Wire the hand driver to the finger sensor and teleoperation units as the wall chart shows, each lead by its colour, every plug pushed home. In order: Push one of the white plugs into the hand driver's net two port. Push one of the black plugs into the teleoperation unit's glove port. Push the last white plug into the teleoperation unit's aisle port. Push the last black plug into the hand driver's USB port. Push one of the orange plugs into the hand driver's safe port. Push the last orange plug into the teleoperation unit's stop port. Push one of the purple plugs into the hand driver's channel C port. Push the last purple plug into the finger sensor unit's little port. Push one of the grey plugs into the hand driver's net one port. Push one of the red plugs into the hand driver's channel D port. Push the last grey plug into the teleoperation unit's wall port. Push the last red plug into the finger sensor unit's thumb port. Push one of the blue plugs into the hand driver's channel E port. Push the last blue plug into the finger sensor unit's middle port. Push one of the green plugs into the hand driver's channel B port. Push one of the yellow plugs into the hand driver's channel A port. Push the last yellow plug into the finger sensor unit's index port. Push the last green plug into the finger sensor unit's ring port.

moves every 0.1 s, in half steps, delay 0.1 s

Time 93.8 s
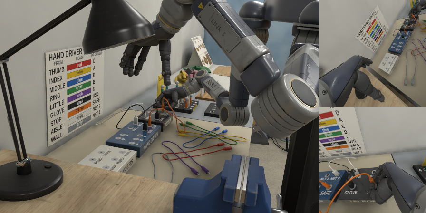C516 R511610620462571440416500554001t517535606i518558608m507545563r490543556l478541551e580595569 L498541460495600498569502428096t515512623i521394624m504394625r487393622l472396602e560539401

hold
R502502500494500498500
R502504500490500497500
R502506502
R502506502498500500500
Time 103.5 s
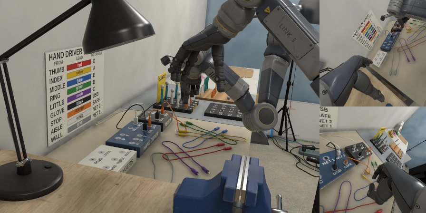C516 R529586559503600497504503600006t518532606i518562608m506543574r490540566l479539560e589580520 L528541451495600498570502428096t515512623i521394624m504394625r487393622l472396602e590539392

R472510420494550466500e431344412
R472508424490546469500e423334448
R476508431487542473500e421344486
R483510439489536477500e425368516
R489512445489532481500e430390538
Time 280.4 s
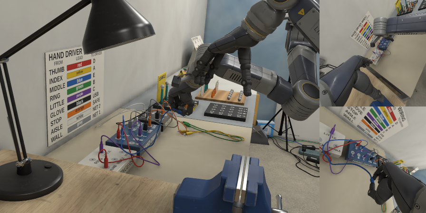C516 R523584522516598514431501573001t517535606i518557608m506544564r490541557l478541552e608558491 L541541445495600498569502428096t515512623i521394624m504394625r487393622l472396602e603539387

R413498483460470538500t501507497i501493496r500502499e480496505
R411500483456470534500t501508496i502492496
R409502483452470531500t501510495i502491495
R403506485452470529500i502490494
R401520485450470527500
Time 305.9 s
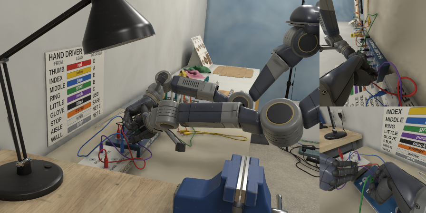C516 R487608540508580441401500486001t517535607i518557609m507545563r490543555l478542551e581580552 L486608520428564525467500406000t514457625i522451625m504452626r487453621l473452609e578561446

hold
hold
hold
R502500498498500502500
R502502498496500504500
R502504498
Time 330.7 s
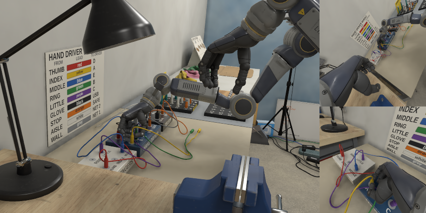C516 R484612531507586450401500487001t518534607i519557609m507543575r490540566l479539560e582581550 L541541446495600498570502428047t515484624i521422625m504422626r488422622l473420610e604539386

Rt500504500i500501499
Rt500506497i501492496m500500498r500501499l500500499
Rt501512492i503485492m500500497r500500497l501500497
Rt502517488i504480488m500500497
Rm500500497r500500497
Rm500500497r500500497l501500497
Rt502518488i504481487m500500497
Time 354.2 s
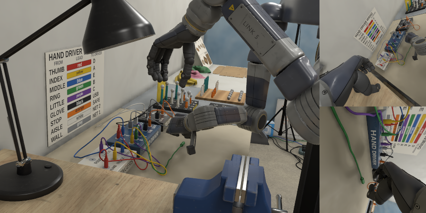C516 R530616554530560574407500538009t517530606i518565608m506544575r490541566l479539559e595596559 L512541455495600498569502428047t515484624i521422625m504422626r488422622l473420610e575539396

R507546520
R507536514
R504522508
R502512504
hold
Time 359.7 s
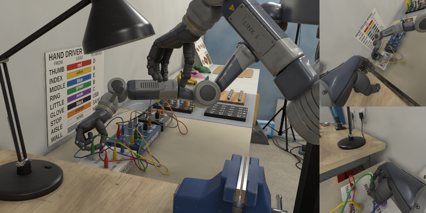C516 R457609493523579443408499461001t518535606i519557608m507545563r490543556l478541551e546570540 L512541455495600498569502428047t515484624i521422625m504422626r488422622l473420610e575539395

R502506502
R502506502
R502504502
R502504502i501494497
Rt500507497i501493496
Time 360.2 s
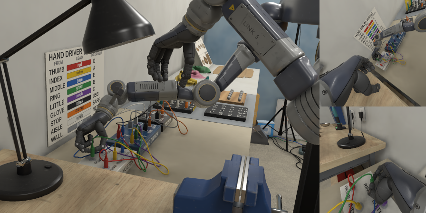C516 R457611493523579443408499461001t518535606i519557608m507545563r490543556l478541551e546570540 L512541455495600498569502428047t515484624i521422625m504422626r488422622l473420610e575539395

Rt500508496i501492495
Rt501509495i502491495
Rt501511495i502490495
R504502500t501514493i503487492
Rt502519489i504483488r500500501
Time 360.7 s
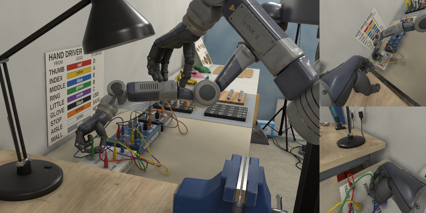C516 R457611493523579443408499461001t518535606i519557608m507545563r490543556l478541551e546570540 L512541455495600498569502428047t515484624i521422625m504422626r488422622l473420610e575539395

Ri504482488
R504506500t502520488
R504512500r500500499
R504516500
R506520500
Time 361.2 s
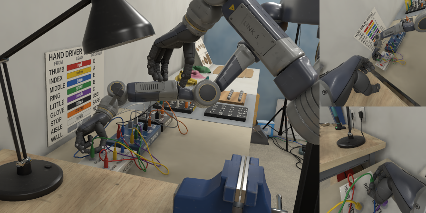C516 R457611493523579443408499462001t519535606i519557608m507545563r490543556l478541551e546570540 L512541455495600498569502428047t515484624i521422625m504422626r488422622l473420610e575539395

R506520500
R506524500
R508528500
R508530498
R508526498
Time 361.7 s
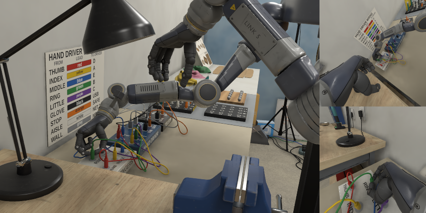C516 R457614493522579443408498462001t519535606i519557608m507545563r490543556l478541551e546570540 L512541455495600498569502428047t515484624i521422625m504422626r488422622l473420610e575539396

hold
hold
R504512500
R502500500
R502496500
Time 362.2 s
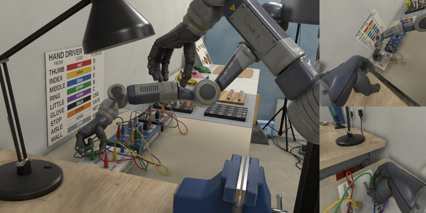C516 R457614493523579444408499462001t519535606i519557608m507545563r490543556l478541551e545570540 L512541455495600498569502428047t515484624i521422625m504422626r488422622l473420610e575539396

R502492500
hold
hold
R502496500i504482487
R500494502t501515491i503487491m500499503r500499502l500500501
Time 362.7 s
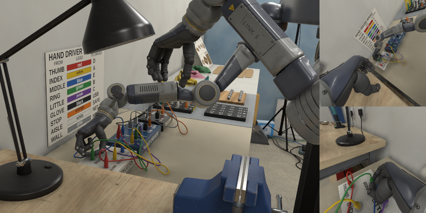C516 R457614493523579444408499462001t519535607i518557609m507545563r490543556l478541551e546570540 L512541455495600498569502428047t515484624i521422625m504422626r488422622l473420610e575539395

R497480512t500504497i501498496m500499506r500498506l501498505
R493458522t499496500i500506499m500498508
R488422529t499494500i499508499m500500505r500498508l501498507
R492400528t499493501m500500502r500499505
R497396518m500500504r500499503l500500503
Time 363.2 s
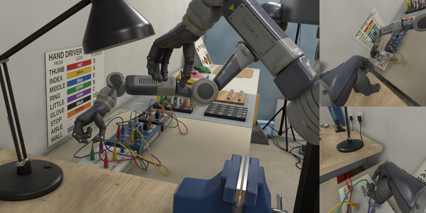C516 R455602497522579443408499462007t518532606i518563607m507543570r490540564l479539558e544569541 L512541455495600498569502428047t515484624i521422625m504422626r488422622l473420610e575539395

R502406506t500499500r500500501
R502430500
R504456500
R502480502i500499500
R502494502
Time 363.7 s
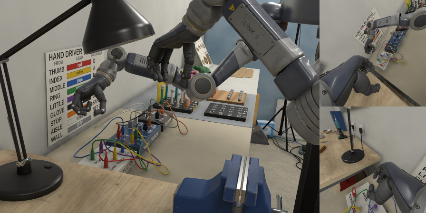C516 R454582499523579443408499461009t518530606i518565607m507543574r490540566l479539559e541564540 L512541455495600498569502428047t515484624i521422625m504422626r488422622l473420610e575539395

hold
hold
R511482513504500502500t499496500i499505500
R524466529508500504500t499488501i499513500
R549468561514500507500t497484507i497520510
R573476590520500507500t498483514i498521518e529540514
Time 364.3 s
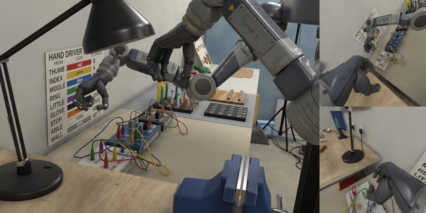C516 R458578503521582447408498461021t517522607i517572608m507543574r490540566l479539559e543568541 L512541455495600498569502428047t515484624i521422625m504422626r488422622l473420610e575539395

R582480605526500509500t498476516i499526515e531542520
R584484607528498509500t500475510i501520506e529538528
R584486607530498510500t502482503e526534531
R584486607530498510500t500492499i500504499
R586486607530498510500t500496499i500502499
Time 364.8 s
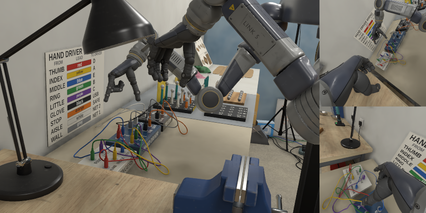C516 R480573533511594469408498462068t516490624i516603625m507543574r490540566l479539559e552579548 L512541455495600498569502428047t515484624i521422625m504422626r488422622l473420610e575539395

R583486601530498510500
R566490582526498507500
R549492561518498505500e512512543
R539492552514500505500e518516581
R539494550514500505500e525516601
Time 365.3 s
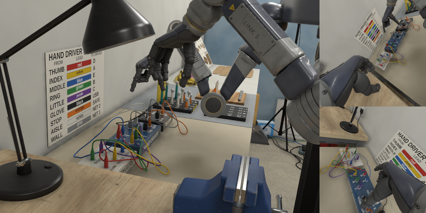C516 R496571554503599489408498461072t515487623i515605623m507543574r490540566l479539559e557583556 L512541455495600498569502428047t515484624i521422625m504422626r488422622l473420610e575539395

R545496557516500505500e532510604
R553494563516500505500e541502602
R556492567516500505500e547498593
R560490573516500505500e553494585
R564490580518500507500e562494577
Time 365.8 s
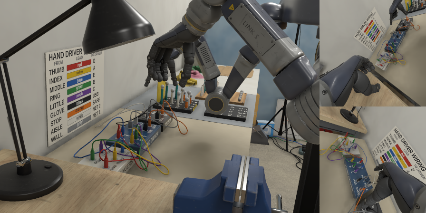C516 R509569571497600505408499461072t515487623i515606623m507543574r490540566l479539559e567586584 L512541455495600498569502428047t515484624i521422625m504422626r488422622l473420610e575539395

R556492571516500505500e555494557
R539494548510500503500e538494536
R521496525e521496521
R507498510
hold
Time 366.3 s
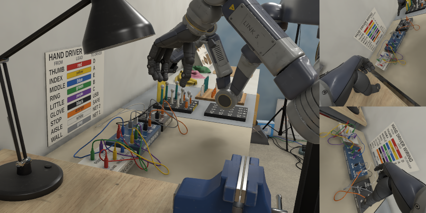C516 R521567587493599516408500461072t515487623i515606623m507543574r490540566l479539559e580585597 L512541455495600498569502428047t515484624i521422625m504422626r488422622l473420610e575539395

hold
hold
hold
hold
hold
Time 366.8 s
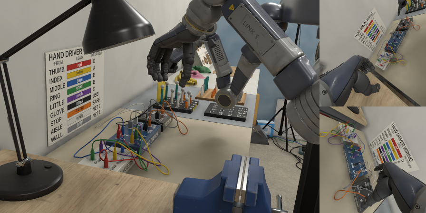C516 R521567587493599516408500461072t515487623i515606623m507543574r490540566l479539559e580584598 L512541455495600498569502428047t515484624i521422625m504422626r488422622l473420610e575539396

hold
hold
hold
hold
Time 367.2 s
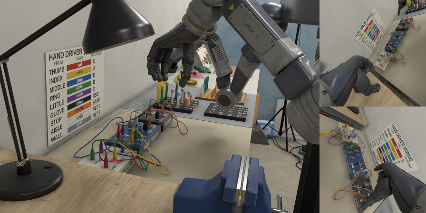C516 R520567587493599516408500461072t515487623i515606623m507543574r490540566l479539559e579584598 L512541455495600498569502428047t515484624i521422625m504422626r488422622l473420610e575539396

hold
hold
hold
hold
hold
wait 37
done
